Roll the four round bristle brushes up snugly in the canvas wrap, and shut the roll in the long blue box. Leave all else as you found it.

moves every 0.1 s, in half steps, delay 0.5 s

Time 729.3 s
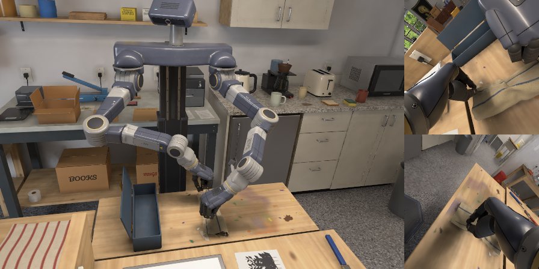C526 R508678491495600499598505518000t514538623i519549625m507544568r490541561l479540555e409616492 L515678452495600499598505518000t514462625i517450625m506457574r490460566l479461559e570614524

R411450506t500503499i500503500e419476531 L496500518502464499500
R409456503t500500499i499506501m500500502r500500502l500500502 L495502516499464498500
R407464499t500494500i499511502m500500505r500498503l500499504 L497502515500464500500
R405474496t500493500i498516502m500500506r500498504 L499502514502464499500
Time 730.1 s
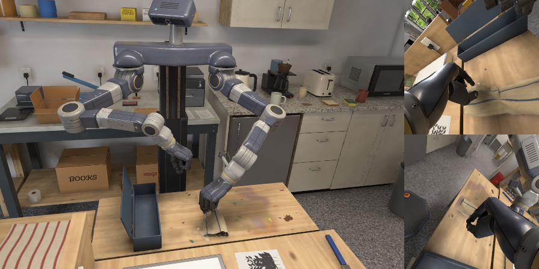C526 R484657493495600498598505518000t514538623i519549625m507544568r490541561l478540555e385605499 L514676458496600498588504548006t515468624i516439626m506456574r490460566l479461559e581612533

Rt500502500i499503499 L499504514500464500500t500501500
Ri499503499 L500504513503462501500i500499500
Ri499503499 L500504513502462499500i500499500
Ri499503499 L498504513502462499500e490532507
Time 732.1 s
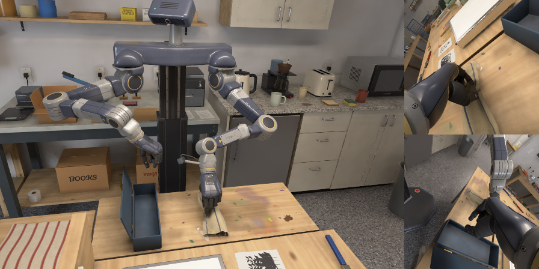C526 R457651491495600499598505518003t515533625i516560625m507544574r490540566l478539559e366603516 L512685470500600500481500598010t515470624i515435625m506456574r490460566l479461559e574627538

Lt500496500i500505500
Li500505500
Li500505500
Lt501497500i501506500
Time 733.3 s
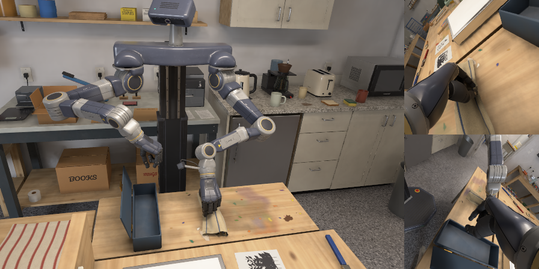C526 R458651491495600499598505518003t515533625i516560625m507544574r490540566l478539559e366603516 L512690470500600500481500598000t515464625i516445626m506456574r490460566l479461559e573629539

Lt501493498i501505499
Lt501489496i501511497m500500498r500500498l500500499
Lt501483494i502517493m500500497r500500497l501500497
Li503517494m500500497
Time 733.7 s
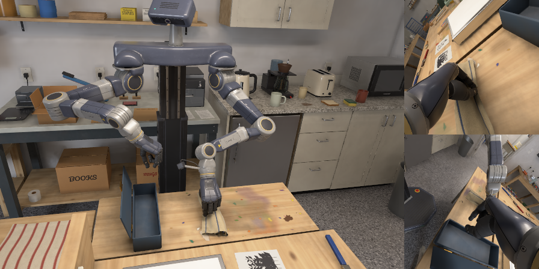C526 R458651491495600499598505518003t515533625i516560625m507544574r490540566l478539559e366603516 L512690470500600500481500598000t515462626i516447626m506456574r490460566l479461559e573629539

Lm500500497r500500497
Li503517494m500500497r500500497l501500498
Lm500500497l500500498
Lm500500497r500500497l500500498
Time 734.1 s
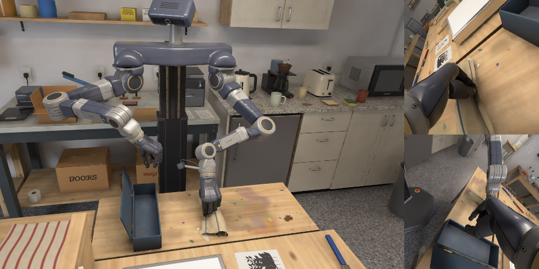C526 R458651491495600499598505518003t515533625i516560625m507544574r490540566l478539559e366603516 L512690470500600500481500598000t514461626i516447626m506456573r490460565l479461559e573629539

Lm500500497l500500498
Lm500500497r500499497l500499498
Lm500500497l500499498
Lm500500497
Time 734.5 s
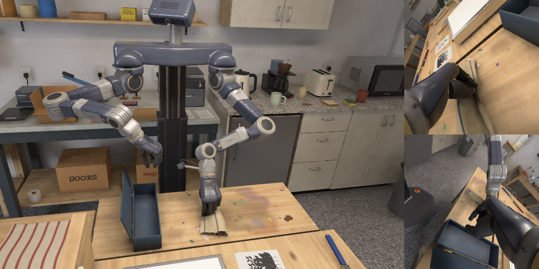C526 R458651491495600499598505518003t515533625i516560625m507544574r490540566l478539559e366603516 L512690470500600500481500598000t514460626i522448626m506456569r490460561l479461556e573629539

Lm500499498r499499498l500499499
Ll500499499
Lm500499499
Lr500498499l500499499
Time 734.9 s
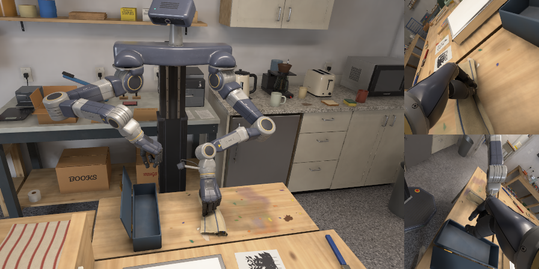C526 R458651491495600499598505518003t515533625i516560625m507544574r490540566l478539559e366603516 L512690470500600500481500598000t512460626i520448626m506456566r490460558l479460553e573629539

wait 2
L500488500
L500476500
L501470502e507486492
L502470504e508484494
L505468504e510486497
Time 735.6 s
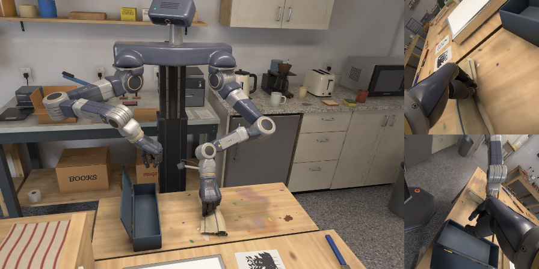C526 R458651491495600499598505518003t515533625i516560625m507544574r490540566l478539559e366603516 L512690470500600500481500598000t512460626i520448626m506455563r490457556l478458551e573629539

L509468504e511488499
L511468503e512488501
L511468503e511486499
L506480503
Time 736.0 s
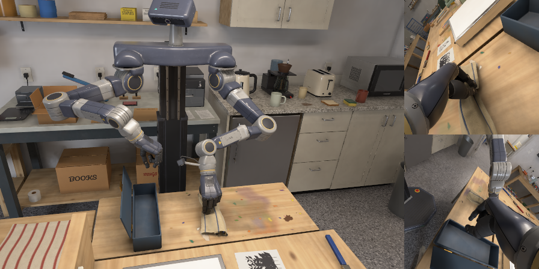C526 R458651491495600499598505518003t515533625i516560625m507544574r490540566l478539559e366603516 L512685470500600500481500598000t512460626i520448626m506455563r490457556l478458551e574628538

hold
hold
hold
L519486506498500505500
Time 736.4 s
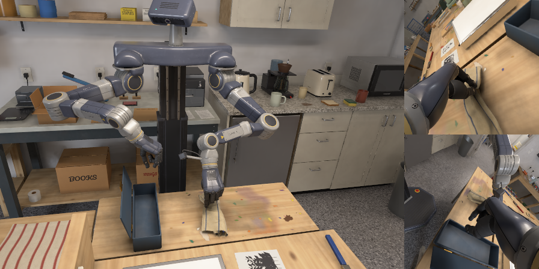C526 R458651491495600499598505518003t515533625i516560625m507544574r490540566l478539559e366603516 L514678470500600500481500598000t512460626i520448626m506455563r490457556l478458551e576625538

L539472509497500511500
L549468511498500513500
L549474512498500513500e540488551
L549484512498500513500e538488555
L552492513497500515500e533492562
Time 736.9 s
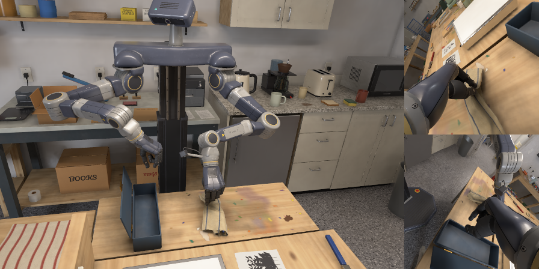C526 R458651491495600499598505518003t515533625i516560625m507544574r490540566l478539559e366603516 L514677470500600500481500598000t512460626i520448626m506455563r490457556l478458551e577624537

L554500512497500515500
L552506513498500513500
L549512512498500513500
L549518511498500513500
